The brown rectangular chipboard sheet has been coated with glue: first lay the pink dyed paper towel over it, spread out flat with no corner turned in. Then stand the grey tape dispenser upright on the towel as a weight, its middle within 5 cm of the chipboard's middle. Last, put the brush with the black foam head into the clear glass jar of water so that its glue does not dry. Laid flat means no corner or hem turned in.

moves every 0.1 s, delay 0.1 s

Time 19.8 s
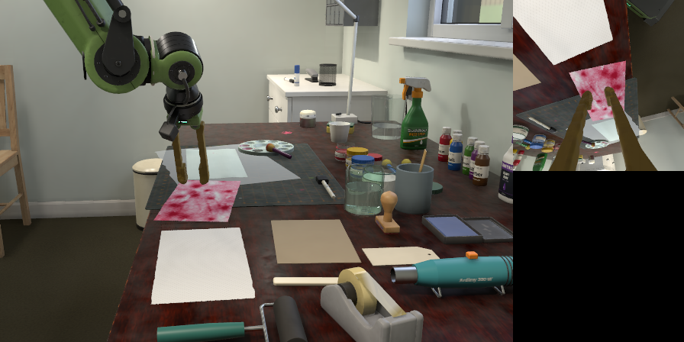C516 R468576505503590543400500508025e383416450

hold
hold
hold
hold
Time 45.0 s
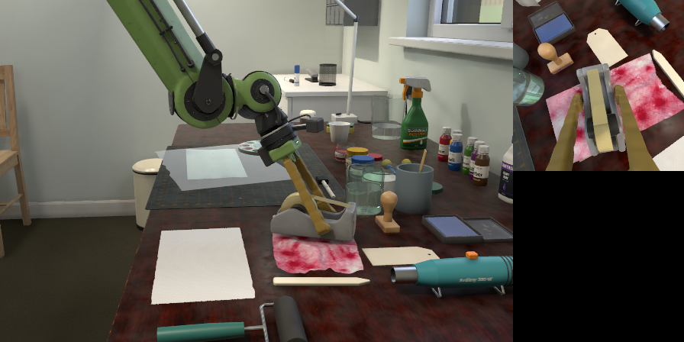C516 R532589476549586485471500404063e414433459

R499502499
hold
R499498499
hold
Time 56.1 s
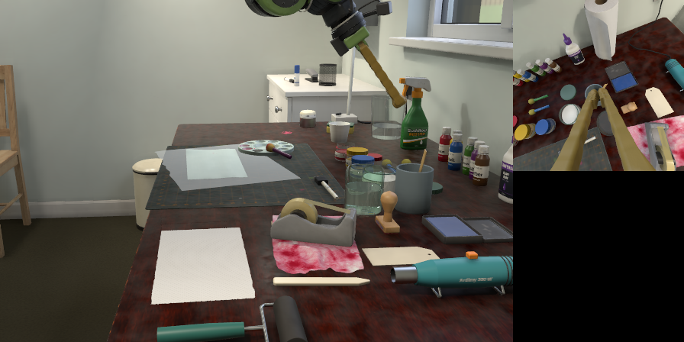C516 R572538512560580495490501401000e411432465

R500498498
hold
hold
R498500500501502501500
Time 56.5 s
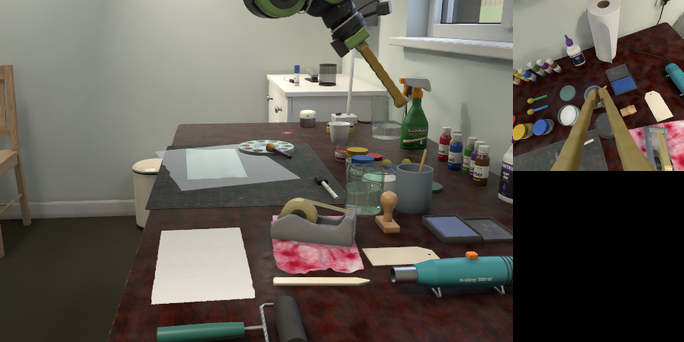C516 R572538512561579495492500400000e410432465

R497502502502503502514
R495505504504506504506
R492507505506509506508
R490509507507511508500
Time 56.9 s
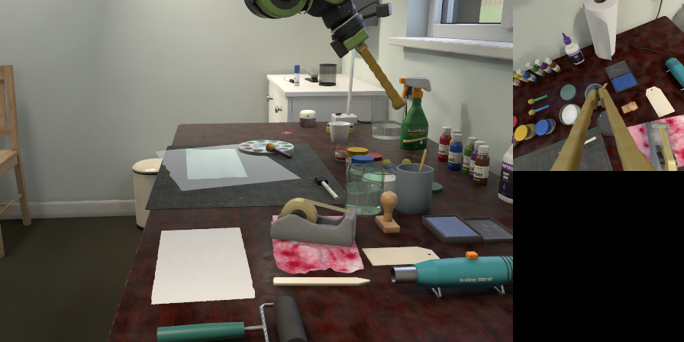C516 R571540513559581495486503401001e411433466

R489510508508512510505
R488511509509513510500
R488511509509513510503
R488511509509513510500
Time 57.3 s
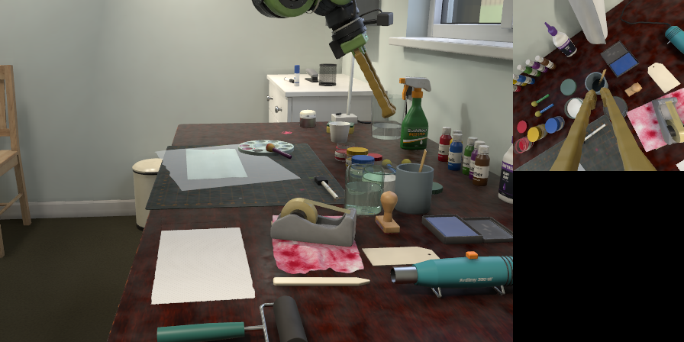C516 R567545517547588495468512406008e414435468

R489511509509514510503
R488511509509514510500
R488512509509513510503
R489513508510513510500
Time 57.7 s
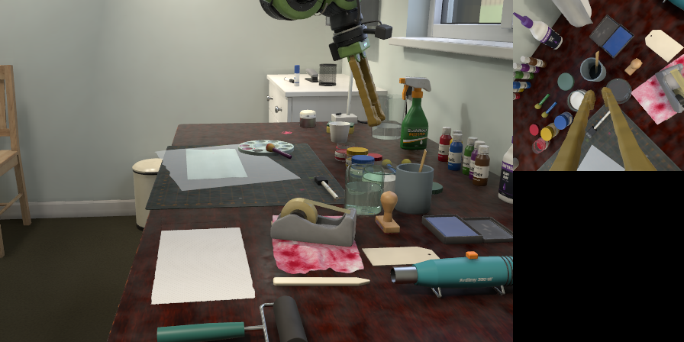C516 R562550521533594499447518417014e417438469

R488512509510513509503
R488512509509513509500
R489513510509513510503
R490514509509513510500
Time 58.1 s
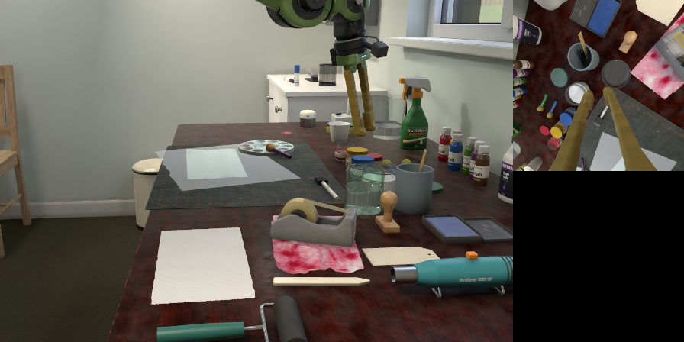C516 R557556525520598508430520432020e421441469

R489513509509513510503
R488513509509513510500
R489514509510513510503
R489514509510513510500
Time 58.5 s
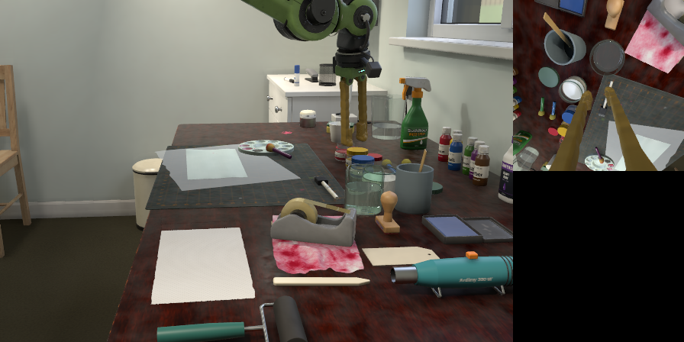C516 R553562530509598518415517450026e425444469

R489514509509513510503
R489515510509513510500
R489514510509513509500
R490512508508511509500
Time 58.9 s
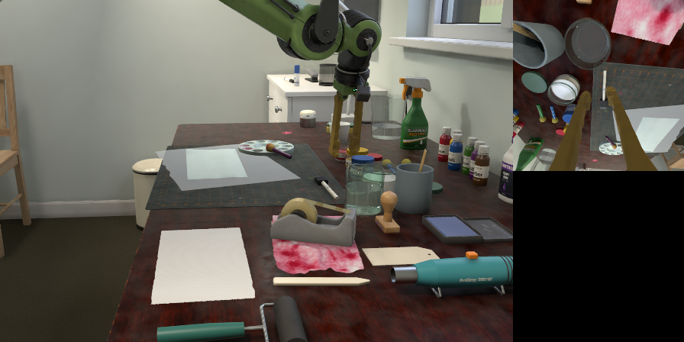C516 R548569534499595531405509470032e428448469

R491510507507510508500
R494508505505507505500
R496504503503504503505
R498501501502502502500
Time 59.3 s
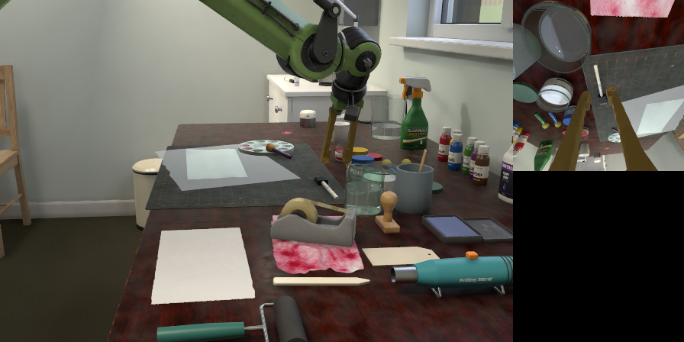C516 R544574538495591540401501485032e430450468

hold
hold
R500499499500500500497
hold
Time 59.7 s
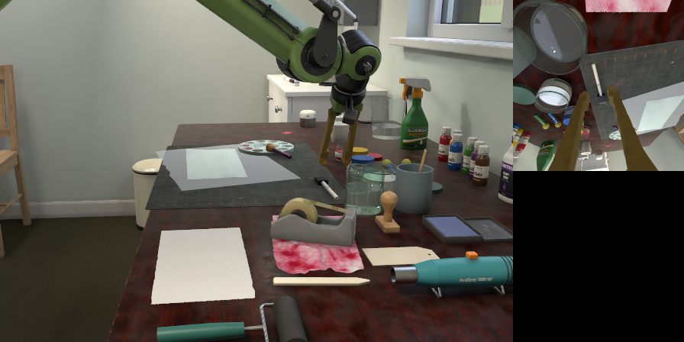C516 R544575538494591542401500487037e431450468

hold
R500498499500500500507
hold
hold
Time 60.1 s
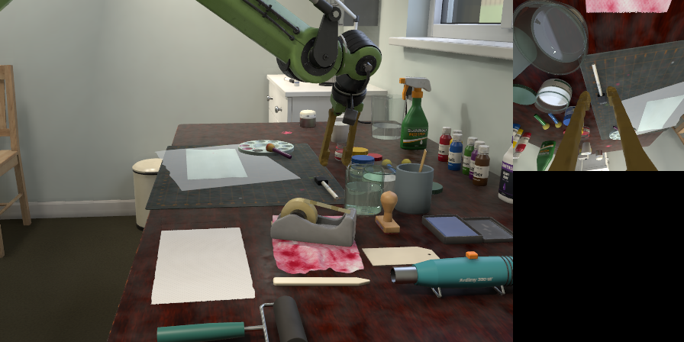C516 R544575538494591542401500487034e431450468

R499504500
R499509501
R499518502
R499524502
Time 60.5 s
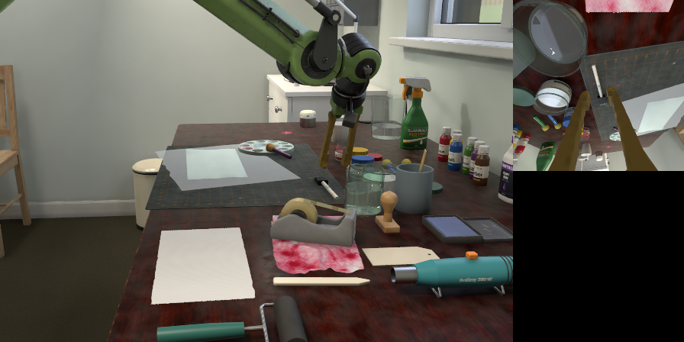C516 R544577538494591542401500487034e432451469

R499527502
R499525502
R499521501
R499515500
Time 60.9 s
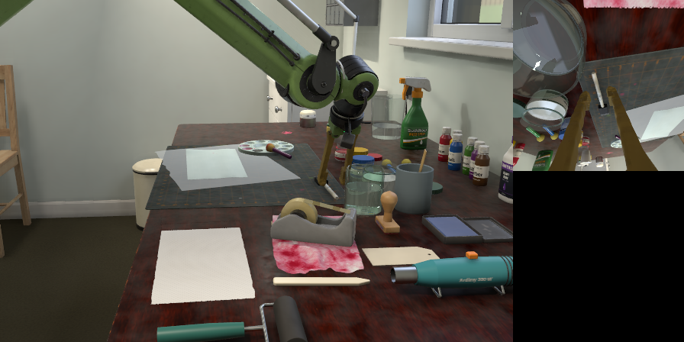C516 R544588540494591542401500487034e436457471

R499511499
R500509499
R500504499
hold
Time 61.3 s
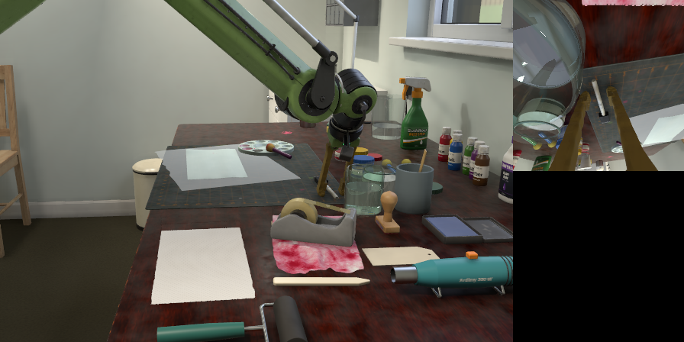C516 R544594540494590542401500487034e437459471

hold
R500502499500500500490
R500501499500500500490
R500500499500500500490
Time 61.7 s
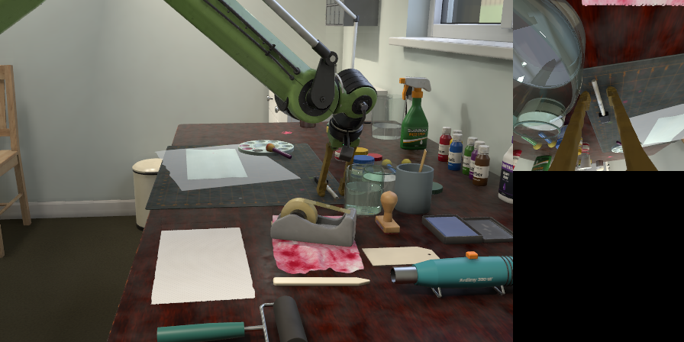C516 R544594540494590542401500487033e437459471

R500501499500500500490
R500501500500500500475
hold
R500501500
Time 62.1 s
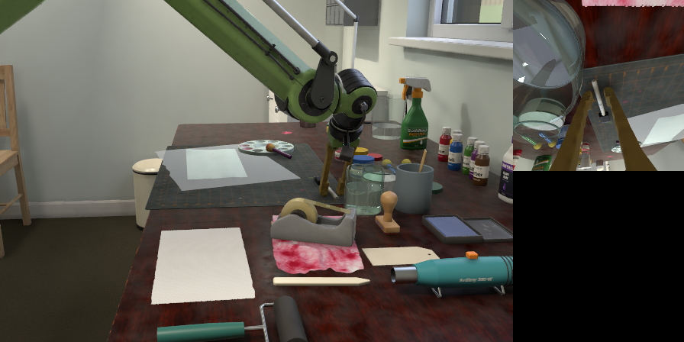C516 R544593540494590542401500487020e437459471

hold
hold
hold
hold
